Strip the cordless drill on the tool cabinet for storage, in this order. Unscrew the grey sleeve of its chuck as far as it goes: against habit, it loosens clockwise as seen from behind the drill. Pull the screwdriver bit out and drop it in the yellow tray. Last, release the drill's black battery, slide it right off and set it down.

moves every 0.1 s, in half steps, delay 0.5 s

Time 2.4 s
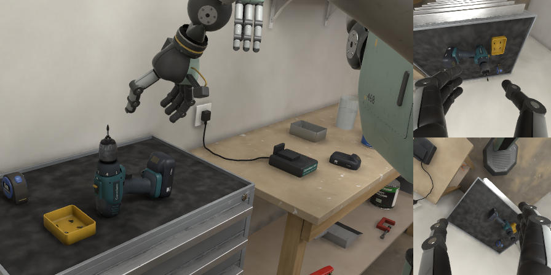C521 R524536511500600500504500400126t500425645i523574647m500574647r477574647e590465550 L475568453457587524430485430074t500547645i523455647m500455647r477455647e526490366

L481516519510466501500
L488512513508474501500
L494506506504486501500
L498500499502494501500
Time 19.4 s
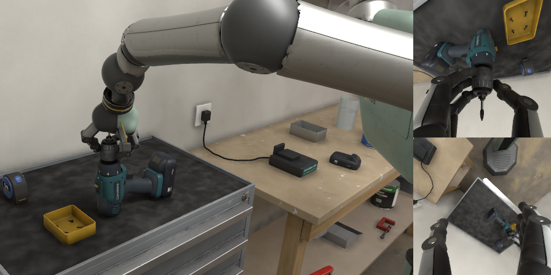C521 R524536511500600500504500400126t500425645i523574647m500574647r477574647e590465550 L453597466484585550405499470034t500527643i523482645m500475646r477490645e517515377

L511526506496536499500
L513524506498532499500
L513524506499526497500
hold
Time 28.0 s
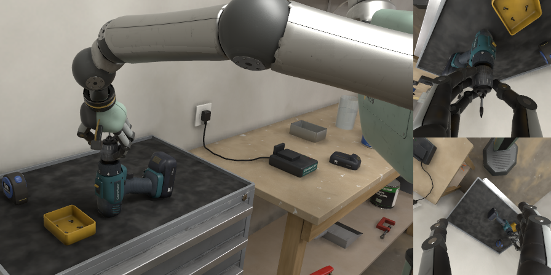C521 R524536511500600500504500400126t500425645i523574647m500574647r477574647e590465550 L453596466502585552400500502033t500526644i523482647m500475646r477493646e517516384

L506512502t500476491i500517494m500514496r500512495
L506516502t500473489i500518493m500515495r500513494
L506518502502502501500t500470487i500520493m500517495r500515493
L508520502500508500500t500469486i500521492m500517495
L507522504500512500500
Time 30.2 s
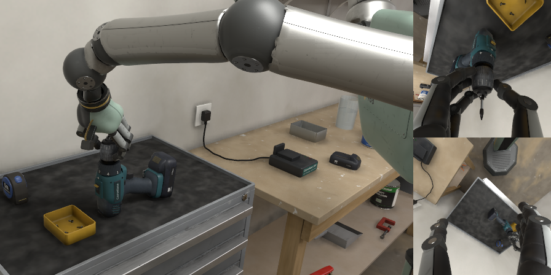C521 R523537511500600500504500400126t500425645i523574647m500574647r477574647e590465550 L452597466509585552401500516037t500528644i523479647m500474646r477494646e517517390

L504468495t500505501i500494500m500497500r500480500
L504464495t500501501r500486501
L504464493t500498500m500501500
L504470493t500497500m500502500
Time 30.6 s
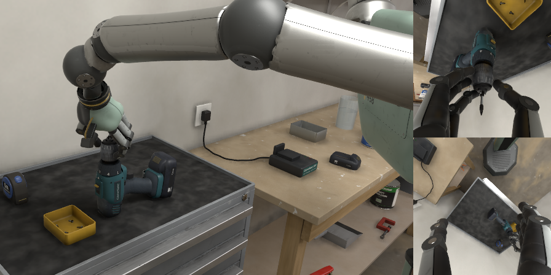C521 R524536511500600500504500400126t500425645i523574647m500574647r477574647e590465550 L453594466509585552401500516044t500532644i523475647m500470646r477489646e517516389

L504476495t500497500
L503486497
hold
hold
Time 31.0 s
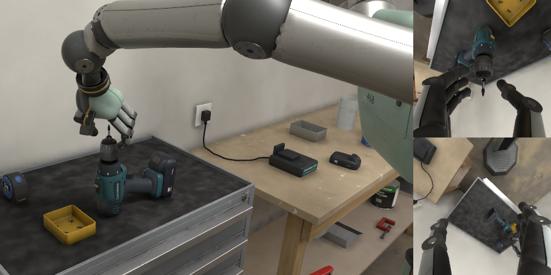C521 R524536511500600500504500400126t500425645i523574647m500574647r477574647e590465550 L452587465509585552401500516052t500536645i523468647m500467646r477470646e518512388

L501502498t500498500i500502500m500501500r500501500
L499504497t500495500i500505500m500505500r500504500
hold
Lt500495500i500505500m500505500r500505500
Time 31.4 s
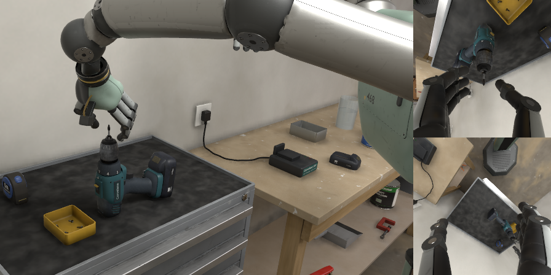C521 R524536511500600500504500400126t500425645i523574647m500574647r477574647e590465550 L452584465509585552401500516048t500534645i523468647m500468646r477469646e519510388

Lt500495500i500505500m500504500r500504500
Lt500495500i500505500m500504500r500504500
Lt500495500i500505500m500504500r500504500
Lt500495500i500505500m500504500r500504500
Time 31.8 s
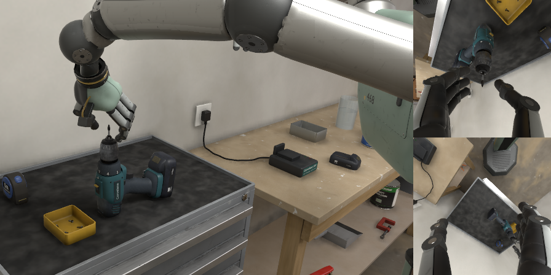C521 R524536511500600500504500400126t500425645i523574647m500574647r477574647e590465550 L452584465509585552401500516040t500530645i523473647m500472646r477472646e518511389

Lt500495500i500505500m500504500r500504500
Lt500495500i500505500m500504500r500504500
Lt500495500i500505500m500504500r500504500
Lt500495500i500505500m500504500r500504500
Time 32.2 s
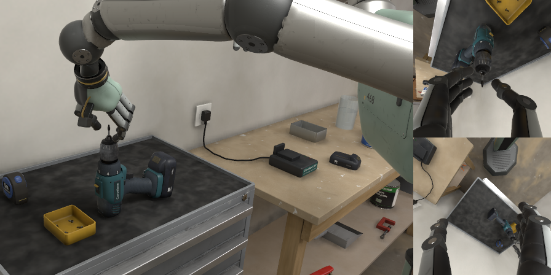C521 R524536511500600500504500400126t500425645i523574647m500574647r477574647e590465550 L452584465509585552401500516032t500526645i523477647m500476646r477476646e518511389

Lt500495500i500505500m500504500r500504500
Lt500495500i500505500m500504500r500504500
Lt500495500i500505500m500504500r500504500
Lt500495500i500505500m500504500r500504500
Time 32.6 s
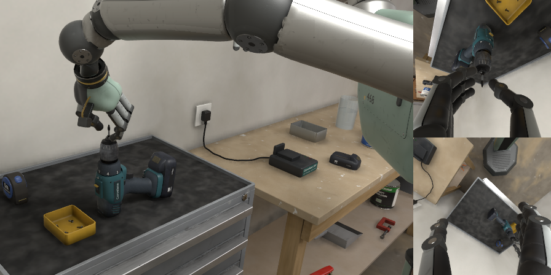C521 R524536511500600500504500400126t500425645i523574647m500574647r477574647e590465550 L452584465509585552401500516022t500520645i523483647m500481646r477481646e518511389

Lt500495500i500505500m500504500r500504500
Lt500495500i500505500m500504500r500504500
Lt500495500i500504500m500504500r500504500
Lt500495500i500503500m500504500r500504500
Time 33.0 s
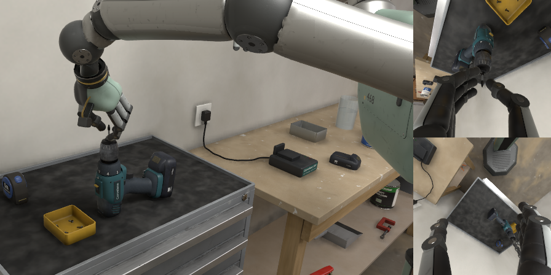C521 R524536511500600500504500400126t500425645i523574647m500574647r477574647e590465550 L452584465509585552401500516012t500515645i523489647m500485646r477485646e518511389

Lt500500499m500500501r500504500
Lt500501500r500505500
Lt500497499i500501499m500502499r500499500
Lt500493498i500503499m500504498r500500499
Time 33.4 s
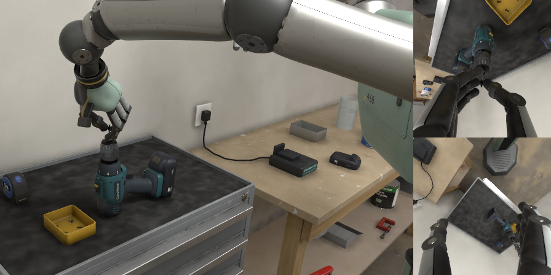C521 R524536511500600500504500400126t500425645i523574647m500574647r477574647e590465550 L452584465509585552401500516002t500509645i523495647m500489647r477490646e518511389

Lr500500499
Lt500496498i500499500m500503499r500499500
Lt500502499i500494500m500501499r500497500
L504498499t500506500i500491501m500499500r500495501
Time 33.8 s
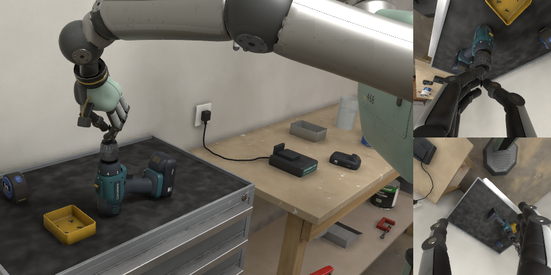C521 R524536511500600500504500400126t500425645i523574647m500574647r477574647e590465550 L452584465509585552401500516003t500510645i523496647m500489647r477494646e518511389

Lt500506501i500492501
Lt500505501m500499500
Lt500503500
L505498497t500501500r500499500
L504496499
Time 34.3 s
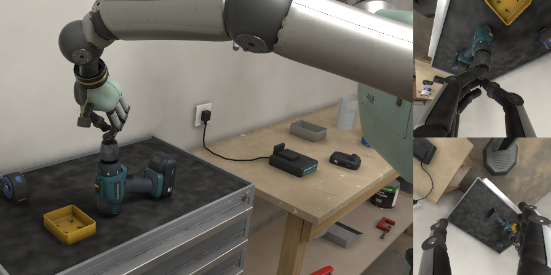C521 R524536511500600500504500400126t500425645i523574647m500574647r477574647e590465550 L452584465509585552401500516002t500509645i523495646m500489647r477492646e518511389

hold
L504498499
hold
hold
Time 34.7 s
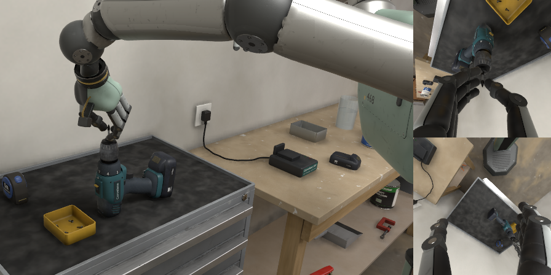C521 R524536511500600500504500400126t500425645i523574647m500574647r477574647e590465550 L452585465509585552401500516008t500514645i523488647m500488647r477489647e518511389

L503498497t500498500i500503500m500502500r500502500
L501498496t500494500i500506500m500505500r500505500
Lm500505500
Lt500494500i500506500m500506500r500505500
Lt500498499i500501499m500502499r500501500
Lt500496498i500502499m500504498r500501499
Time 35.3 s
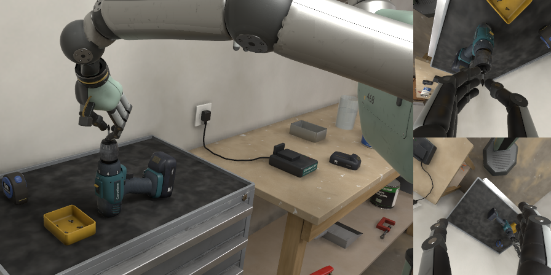C521 R524536511500600500504500400126t500425645i523574647m500574647r477574647e590465550 L452584465509585552401500516008t500514645i523489647m500488647r477488647e519511389

Lt500495497i500501498m500505497r500501499
Lt500494497i500503499m500506497r500502499
hold
Lt500495498m500507498
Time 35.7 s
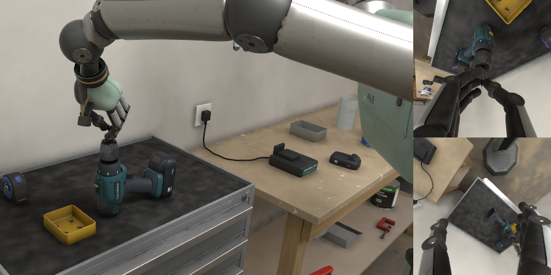C521 R524536511500600500504500400126t500425645i523574647m500574647r477574647e590465550 L452584465509585552401500516002t500510646i523495647m500490648r477493647e519511389

L505496497
L505490497
L505482497
L505472497
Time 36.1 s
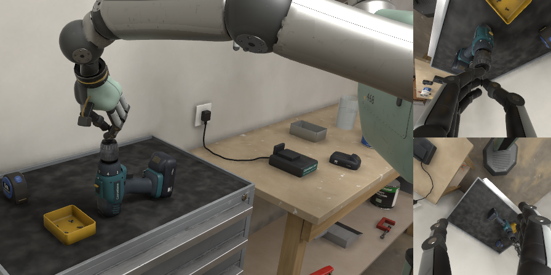C521 R524536511500600500504500400126t500425645i523574647m500574647r477574647e590465550 L452584465509585552401500516001t500509645i523497645m500490647r477495646e519511389

L505466497
L505464497
L503466497
L503476497
L503484497
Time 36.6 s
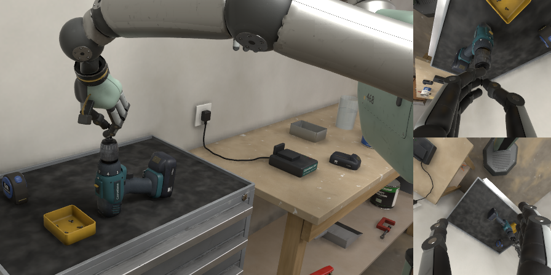C521 R523536511500600500504500400126t500425645i523574647m500574647r477574647e590465550 L452582465509585552401500516001t500509645i523498645m500490648r477495646e519509389

L503492497
hold
L505498497
hold
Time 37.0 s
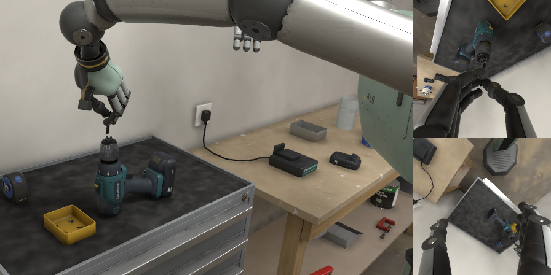C521 R524536511500600500504500400126t500425645i523574647m500574647r477574647e590465550 L452575465509585552401500516001t500509645i523498645m500490648r477495646e520506390

hold
hold
L497510476494504511500
L489522455490506524500
L481530435485510535500
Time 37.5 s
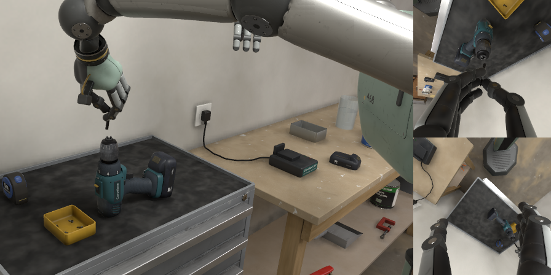C521 R524536511500600500504500400126t500425645i523574647m500574647r477574647e590465550 L452574465509585552401500516001t500509645i523498645m500490648r477495646e520505390

L478538424480512542500
L478552430479514546500t500496499m500508497
L481564448482514544500
L484580470482512543500e490528478
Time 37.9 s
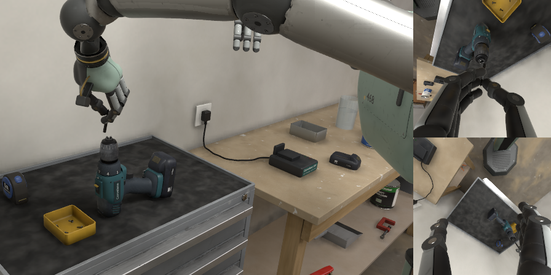C521 R524536511500600500504500400126t500425645i523574647m500574647r477574647e590465550 L450577461502587549402492519001t500509645i523498645m500490648r477495646e520503385

L485592487480510542500e483552488
L488600498481510540500e480562504
L488598505483510539500e482568509
L492586506485510533500e484580503
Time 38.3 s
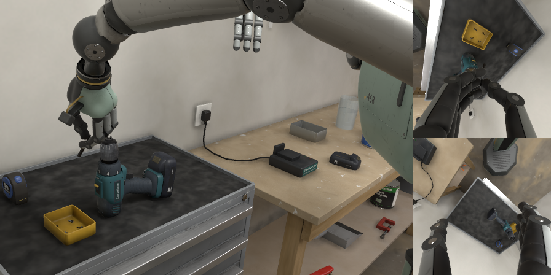C521 R524536511500600500504500400126t500425645i523574647m500574647r477574647e590465550 L444588447477590537412465532001t500509645i523498645m500490648r477495646e521500375

L495572503487508527500e487580500
L496554501491504522500e494564500
L499538502495504517500
L500518500
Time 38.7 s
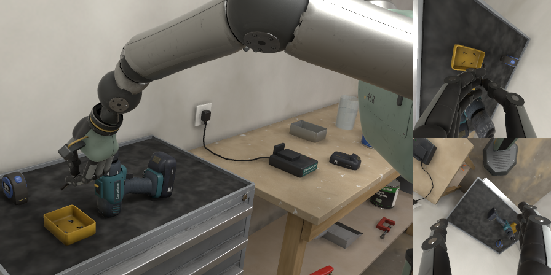C521 R523536511500600500504500400126t500425645i523574647m500574647r477574647e590465550 L440609446454584528429446545001t500509645i523498645m500490648r477495646e517512374

hold
hold
hold
R504496501 L504494499t500497499m500506497
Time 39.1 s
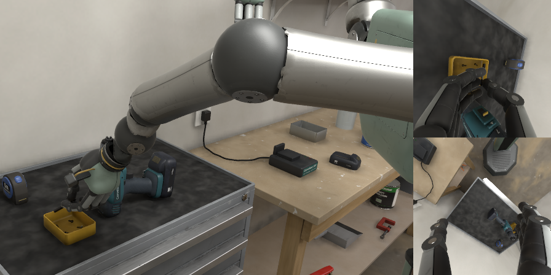C521 R524536511500600500504500400126t500425645i523574647m500574647r477574647e590465550 L439622446441577525441438552001t500509645i523498645m500490648r477495646e515525374

R504494506e507492490 L506490500t500499500m500502499
R505492512e515488486 L506488500t500501500m500499500
R508490515e514488488 L504490499i500499500r500499500
R508490515e514490490 L503490499t500501500i500498500m500499500r500498500
R506490514e512490487 L503488499t500501500
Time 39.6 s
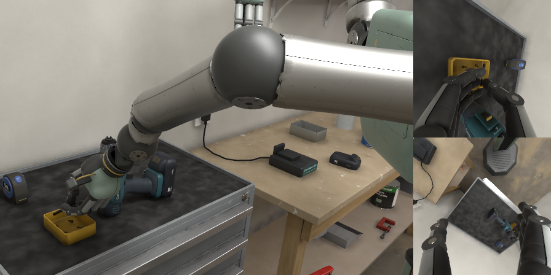C521 R524536511500600500504500400126t500425645i523574647m500574647r477574647e590465550 L439623447441577525442438553001t500509645i523498645m500490648r477495646e515525374

R505490516e511488487 L503484499t500503500i500496500m500497500r500496500
R505490516e511488487 L503476497t500506500i500491501m500495500r500492501
R506490514 L503462497t500509499i500487501m500492499r500489501
R506490514 L503452497t500511499i500486501m500491499r500487501
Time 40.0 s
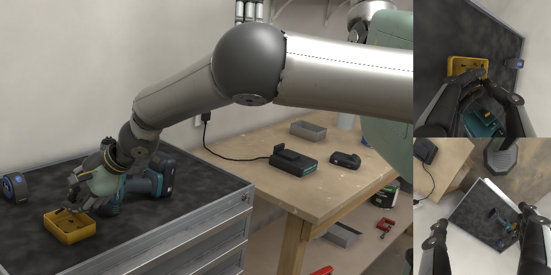C521 R524535514500600500504500400126t500425645i523574647m500574647r477574647e594463548 L439621447441577525442438552004t500510646i523498645m500489648r477495645e515524374

R507488517 L511446493499502504500t500512499i500486500m500490499r500487500
R507490517 L522448490496506507500t500513500i500487500m500489499r500487500
R506490514 L545456496492516518500t500513500i500487500m500489500r500488500
R506490514 L570468505486526531500t500513500i500487500m500488500r500488500
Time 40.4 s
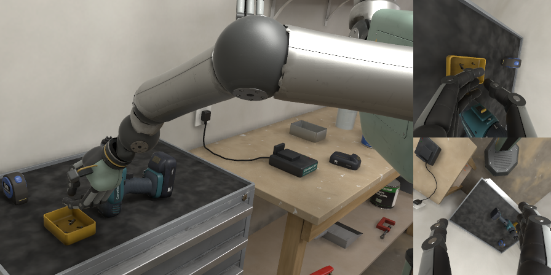C521 R525533519500600500504500400126t500425645i523574647m500574647r477574647e598461546 L439617447441577525442438552010t500514646i523491646m500485648r477489646e516521373

R506490514 L580478511481530538500t500512500i500488500m500488500r500488500
R506490514 L579486515483532539500t500512500i500488500m500488500r500488500e506484489
R505490516 L579490517483532539500t500512500i500488500m500488500r500488500e502500486
R505490516e505490485 L575490516483532539500m500492500r500492500e500510485
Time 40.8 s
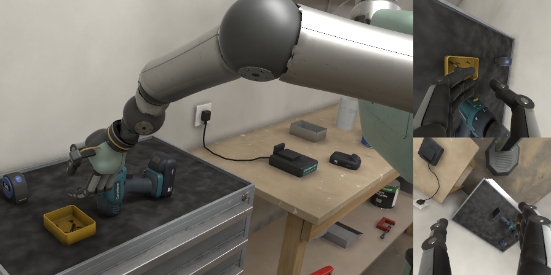C521 R525531523500600500504500400126t500425645i523574647m500574647r477574647e600461545 L442606446438574526447436556035t500527645i523475646m500474646r477474646e518512368

R505490516e505488483 L571486521483532539500t500506500e499512489
R506490514 L567480526483532541500e497508501
R506490514 L560472536483532541500e498490525
R505490516 L552464548483532539500e500474552
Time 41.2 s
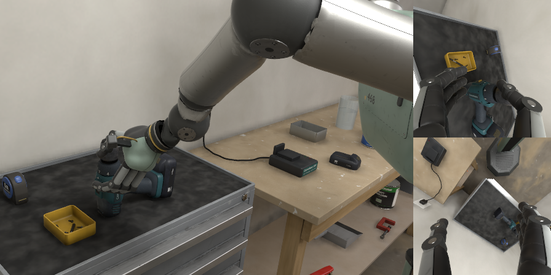C521 R526529527500600500503500400126t500425645i523574647m500574647r477574647e601460545 L459601449426559533480434573062t500540645i523461646m500460647r477460647e519508364

R505490518 L544454560483532539500e503472564
R505492518 L533448567484530537500e505478563
R505492516 L528446570484530537500e504484554
R506490513 L526444569486530537500e504482552
